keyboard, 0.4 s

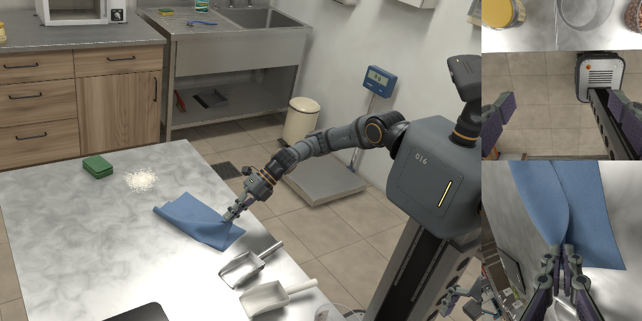R 85 839 989, -61 70 -37, 65 71 28, 2. L 532 661 501, 0 100 0, -53 0 85, 106. Camera 900, 7 54 84, 99 -14 0

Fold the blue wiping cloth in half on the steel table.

R> d19 f3 w6 i1 z3
